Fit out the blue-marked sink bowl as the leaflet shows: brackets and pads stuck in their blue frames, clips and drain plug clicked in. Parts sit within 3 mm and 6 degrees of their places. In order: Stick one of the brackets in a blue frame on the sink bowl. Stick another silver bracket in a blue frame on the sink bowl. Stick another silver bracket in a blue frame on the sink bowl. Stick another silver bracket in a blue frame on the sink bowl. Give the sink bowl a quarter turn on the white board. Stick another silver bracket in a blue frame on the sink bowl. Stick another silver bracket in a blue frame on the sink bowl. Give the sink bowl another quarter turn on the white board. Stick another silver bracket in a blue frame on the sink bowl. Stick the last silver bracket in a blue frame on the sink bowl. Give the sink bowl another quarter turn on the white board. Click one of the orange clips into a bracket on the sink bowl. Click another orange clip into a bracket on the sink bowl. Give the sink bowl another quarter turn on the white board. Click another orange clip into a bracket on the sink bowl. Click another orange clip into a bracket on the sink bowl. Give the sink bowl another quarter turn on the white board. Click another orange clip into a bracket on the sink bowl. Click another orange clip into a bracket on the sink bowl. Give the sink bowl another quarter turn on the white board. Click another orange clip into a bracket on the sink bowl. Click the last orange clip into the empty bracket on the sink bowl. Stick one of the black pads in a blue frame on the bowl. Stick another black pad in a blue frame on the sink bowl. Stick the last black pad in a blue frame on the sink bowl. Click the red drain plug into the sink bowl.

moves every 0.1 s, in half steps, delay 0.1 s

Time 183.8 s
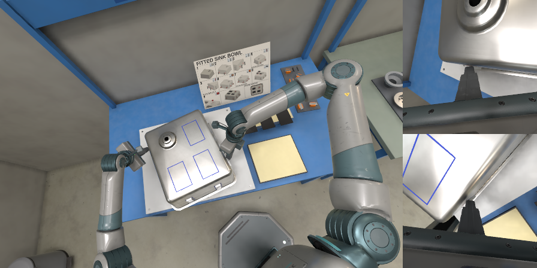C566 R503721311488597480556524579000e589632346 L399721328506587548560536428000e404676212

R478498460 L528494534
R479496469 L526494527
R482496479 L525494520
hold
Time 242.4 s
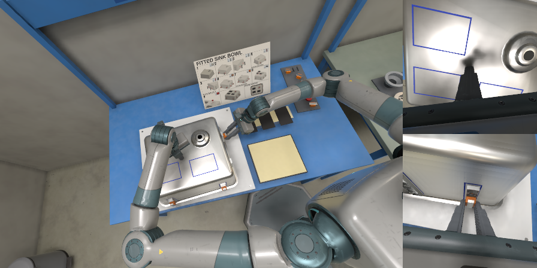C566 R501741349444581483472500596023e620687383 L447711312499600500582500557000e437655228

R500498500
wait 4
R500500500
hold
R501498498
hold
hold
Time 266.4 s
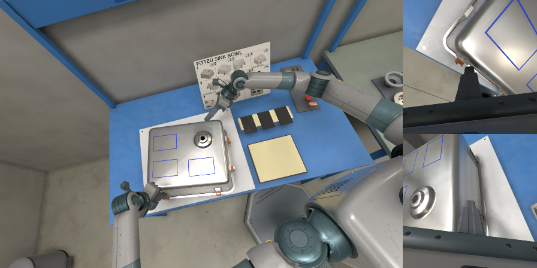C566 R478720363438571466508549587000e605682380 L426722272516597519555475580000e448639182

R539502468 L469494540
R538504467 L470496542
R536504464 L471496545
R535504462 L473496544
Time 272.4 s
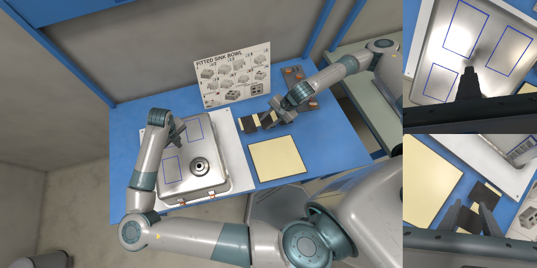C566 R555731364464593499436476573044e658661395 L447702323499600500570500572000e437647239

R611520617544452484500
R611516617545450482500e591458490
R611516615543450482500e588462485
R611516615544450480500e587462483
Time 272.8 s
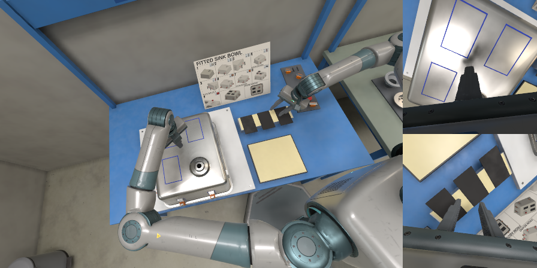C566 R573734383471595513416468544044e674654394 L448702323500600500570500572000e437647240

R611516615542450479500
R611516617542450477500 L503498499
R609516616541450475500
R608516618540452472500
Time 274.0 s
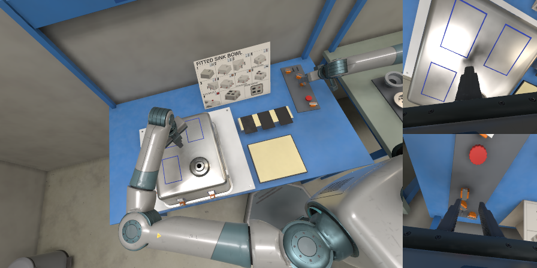C566 R619742434486587547404499472044e703647382 L448702324500600500570500572000e437647240

R512500513
hold
hold
hold
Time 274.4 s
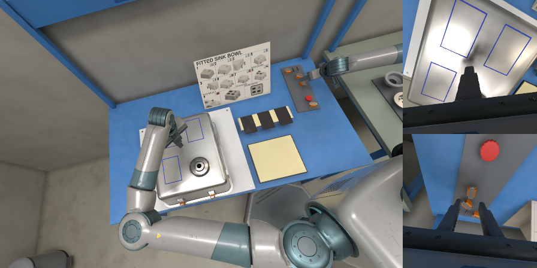C566 R620743436486587548404500472044e703647382 L448702324500600500570500572000e437647240

hold
hold
R499498496
L499498497
hold
R499498497
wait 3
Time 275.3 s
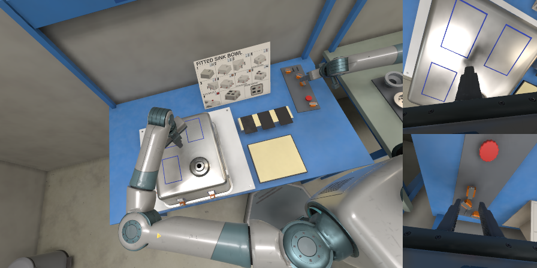C566 R620743436486587548404500472044e703647382 L448702323500600500570500572000e437647240

R499514502
R499532508
R499548508
R500552506
R501542504502500501500
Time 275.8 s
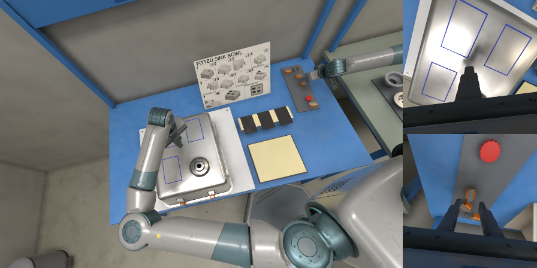C566 R620749437486587548404500472044e701650383 L448702323500600500570500572000e437647240

R502530501
R501516498
R501506498500500500460
R501500498500500500460
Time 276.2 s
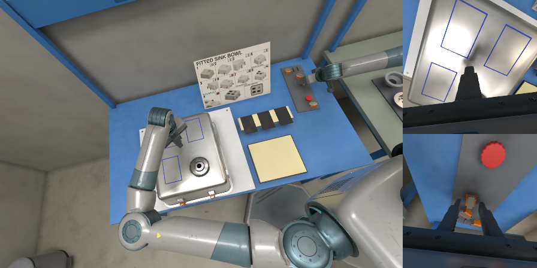C566 R620753438486586548404500472042e700652384 L448702323500600500570500572000e437647240

R501498498500500500473
hold
R501498498
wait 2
R497482497 L501506496
R492464493499502504500 L501514496
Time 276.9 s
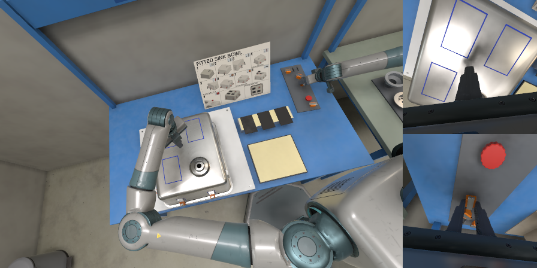C566 R620753438486587548404500472023e700652384 L448702323500600500570500572000e437647239

R475444482494508511500 L501524496
R455434466487514519500e496472505 L501528496
R423434449477524528500 L501530496
R397442433470532536500 L501528498
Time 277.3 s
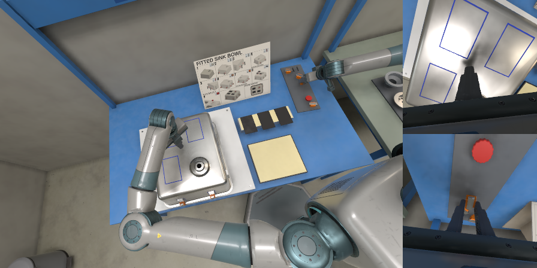C566 R613744434482588544403490479023e700648384 L448706323500600500570500572000e437649239

R374456420463538542500 L501524498
R364468412459540543500 L501516498
R359478408455542541500e436516530 L501512498
R357484408453542540500e430522530 L501508498
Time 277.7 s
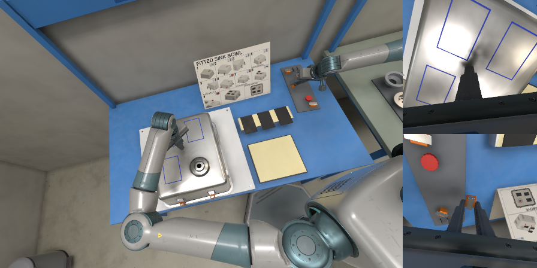C566 R592738421469590530406466506023e693649388 L448710323500600500570500572000e437651239

R357488408451544540500e424528528 L501510498
R356490409450544537500 L501510498
R356490411448544537500 L503512497
R356492411448542537500 L503516497
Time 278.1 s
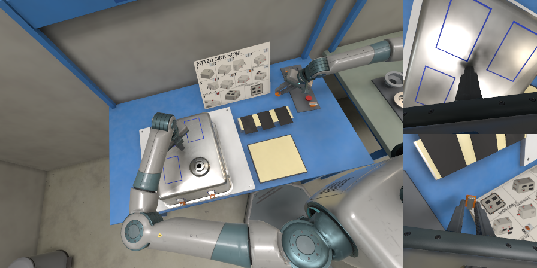C566 R571736408458589517418454535023e680654392 L448711323500600500570500572000e437651239

R358492412447542536500 L503522497
R359490413447542534500e427558507 L505526498498500499500
R361490413445540533500 L505532498
R362488416443538533500 L507536498
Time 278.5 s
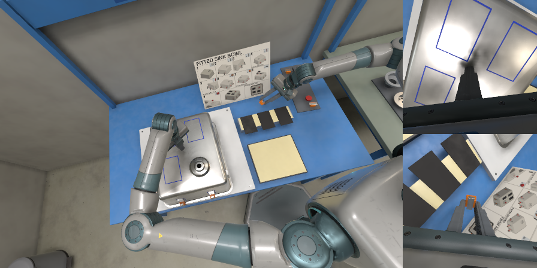C566 R546735392441581501442457569023e668663393 L448711323500600500570500572000e437651239

R362490416440536531500
R361488413440536531500
R360488411440532529500
R362486411442530526500e411582474
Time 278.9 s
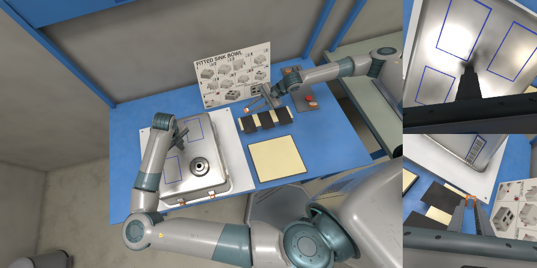C566 R523733378428568489464477590023e655676391 L448711323500600500570500572000e437651240

R374488418450522520500
R392488429463516514500
R420492445475510510500
R442494460485506505500
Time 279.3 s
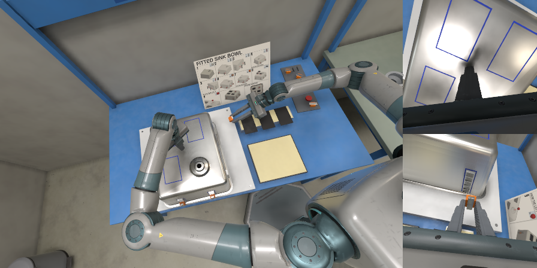C566 R506732366421558482475496597023e642686387 L448711323500600500570500572000e437651240

R468496478
hold
hold
R498500499
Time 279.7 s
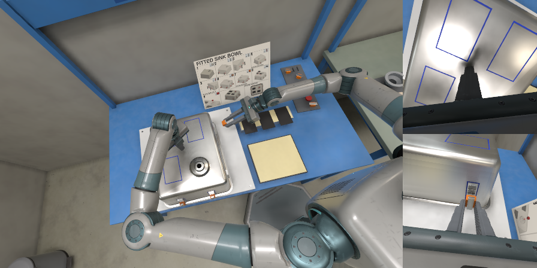C566 R500731362420556481477500597023e639688386 L448711323500600500570500572000e437651240

hold
hold
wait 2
R501502504
hold
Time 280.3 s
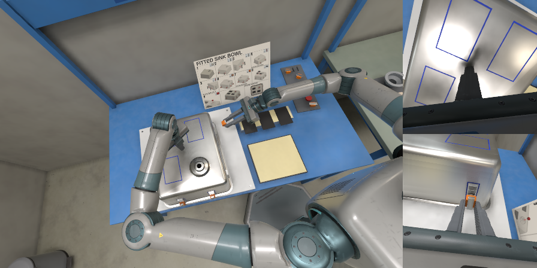C566 R500731362420556481477500597023e638688386 L448711323500600500570500572000e437651240

hold
hold
hold
R488516498
R476530496499502502500
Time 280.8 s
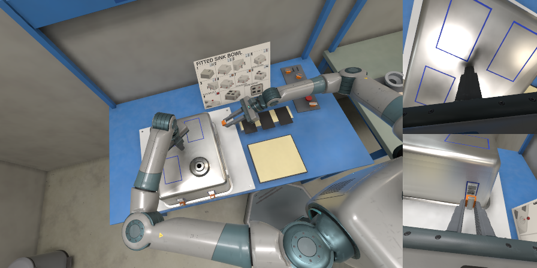C566 R500732363420556481477500597023e638689386 L448711323499600500570500572000e437651240

R465546491
R461550490
R464542493
R472530494
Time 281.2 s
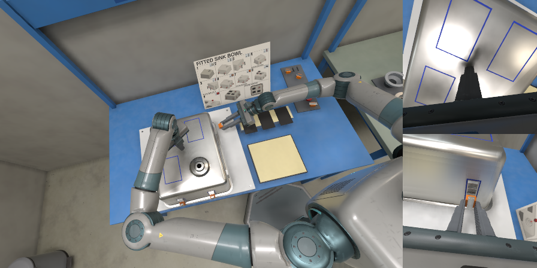C566 R494740361419556481477500597023e633693383 L448711323500600500570500572000e437651240

R482516498
R490506498
R492502499
R490500498
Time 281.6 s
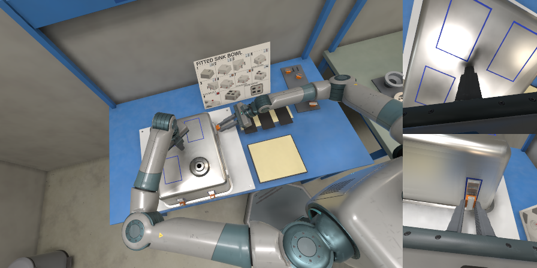C566 R492741361419556482478500597023e630694382 L448711323500600500570500572000e437651240

R488500498
R486500497
hold
R494500498499500502500
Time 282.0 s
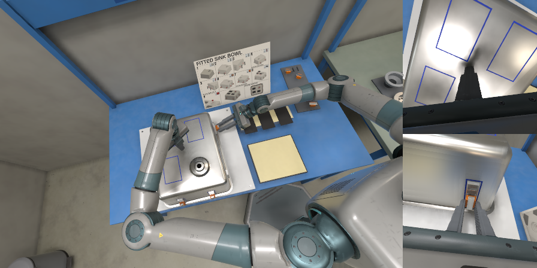C566 R490742361419556482478500597023e629694381 L448711323499600500570500572000e437651240

R494500498
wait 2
R492500499
R488502498
R486504497499500502500
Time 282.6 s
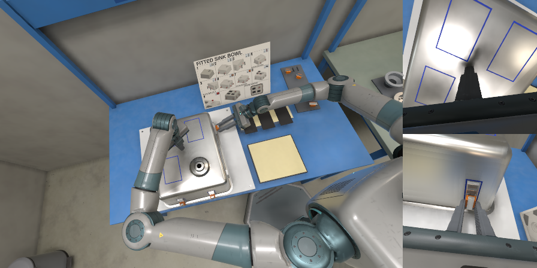C566 R490742361419556481478500597023e629694381 L448711323499600500570501572000e437651240

R482504498
R478506496
R476506496
hold
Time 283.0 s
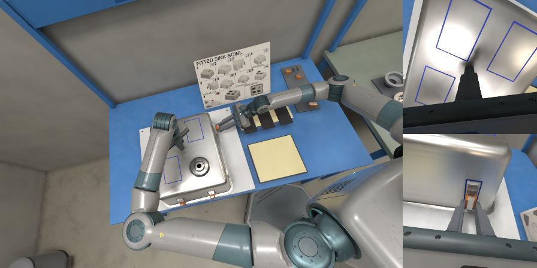C566 R490742361419555481477500597023e628694381 L448711323499600500570501572000e437651240

R478506496499502502500
R482504498
R487502500
R492502499500502500500
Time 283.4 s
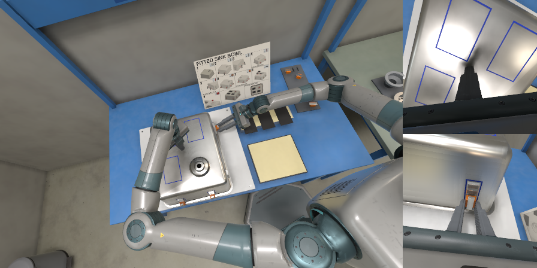C566 R490742361419555481478500597023e628694381 L448711323499600500570501572000e437651240

R494500500
hold
hold
hold
R492500499499500502521
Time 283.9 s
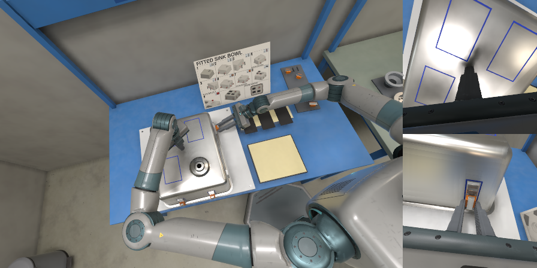C566 R490742361419555481478500597023e628694381 L448711323499600500570501572000e437651240

hold
R494502500
hold
hold
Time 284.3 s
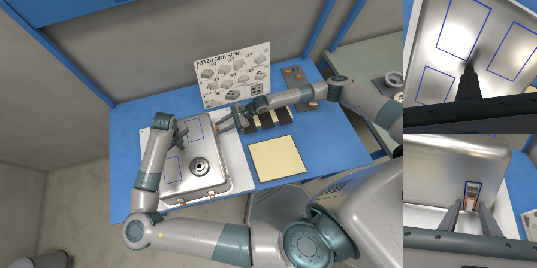C566 R489742360419555481478500597044e628695381 L448711323500600500570500572000e437651240

hold
hold
hold
R513492505498502499500
R530484511494506498500
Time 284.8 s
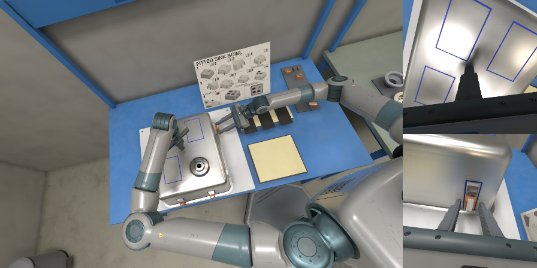C566 R489742360418555481478500598044e628695381 L448711323500600500570500572000e437651240

R551474523485512495500
R567468533473520492500
R578464543462530488500e577486517
R586466550454538485500
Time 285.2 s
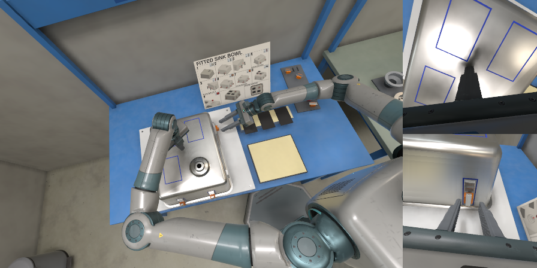C566 R499737365419556483488513598044e638694383 L448711323500600500570500572000e437651240

R590468556449542483500
R591470561447544483500
R590474563445546482500
R589476564445548482500
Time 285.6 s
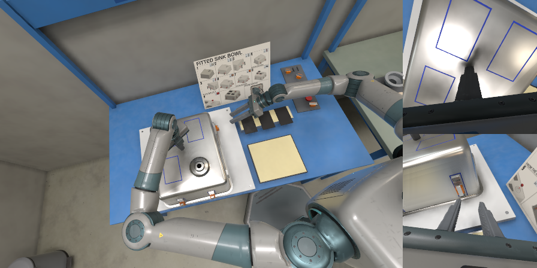C566 R514732375420559486514541590044e652692384 L448711323500600500570500572000e437651240

R589478566444548484500
R590480569446548485500
R593484572446550485500e576472502
R594486575447550483500
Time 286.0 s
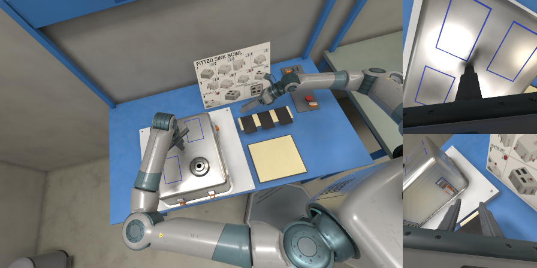C566 R529728386422562489541563566044e665689384 L448711323500600500570500572000e437651240

R595488577446550485500
R597490578448550485500
R598494581448552485500
R598496582449552483500
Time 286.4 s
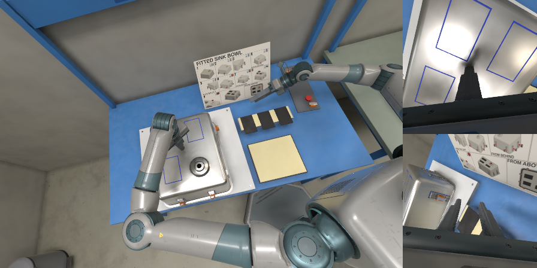C566 R543727397425565492559573535044e677684384 L448711323499600500570500572000e437652240

R597498584449552483500
R597502584450552484500e551466495
R595506584450554484500
R593510583450554484500
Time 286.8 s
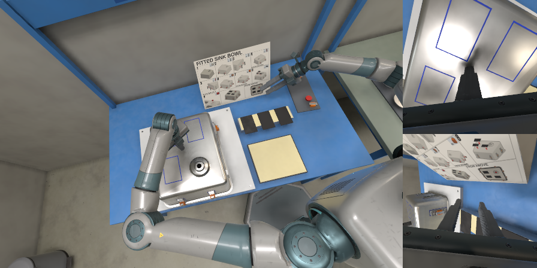C566 R561727412429570494571570489044e686679383 L448711323499600500570501572000e437651240

R590514582453556483500
R585516582453556483500
R583518581455556484500
R578520579455556484500
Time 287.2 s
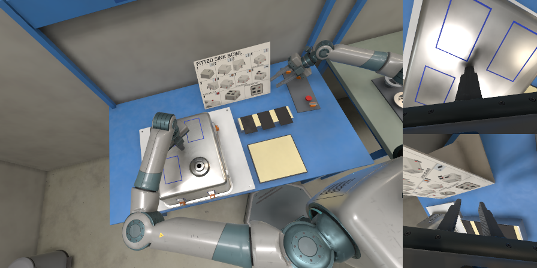C566 R575729425434575495566555449044e690675382 L448711323499600500570501572000e437651240

R576524579455558484500
R572526577457558482500e492482510
R567528578457560482500
R565530579459560483500
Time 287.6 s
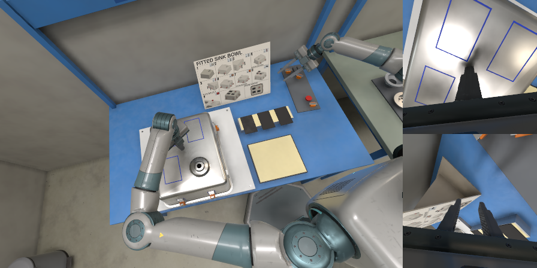C566 R586732437439579496552536422044e690673383 L448711323499600500570501572000e437651240

R562534580461562484500
R560536581464562483500
R553536577468556484500
R546532572473548486500
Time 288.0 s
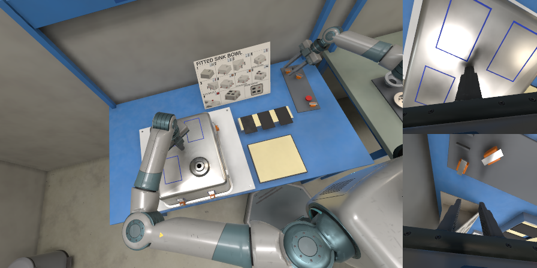C566 R597738450446584497523512404044e685672386 L448711323499600500570501572000e437651240

R536528560482536491500
R525522548488526493500
R514514531
hold
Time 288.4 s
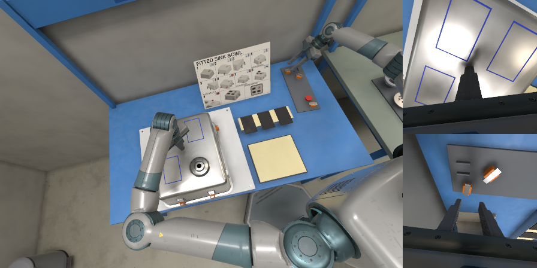C566 R603743460449586498503500400044e678673388 L448711323499600500570501572000e437651240

hold
hold
hold
hold
hold
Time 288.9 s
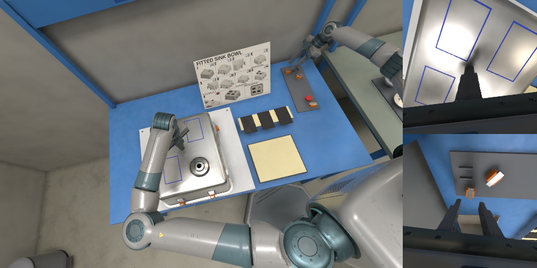C566 R603743461450586499502500400044e678673388 L448711323499600500570501572000e437651240

hold
R496500499
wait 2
R490516498
R485534501
R483548500
R489552502
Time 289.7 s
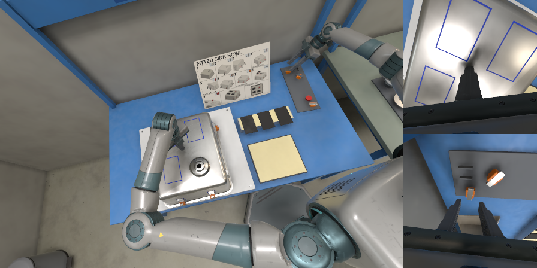C566 R602746461450586499502500400044e675675388 L448711323499600500570501572000e437651240

R491542501503500499500
R496530501
R498518499
R498508499500500500460
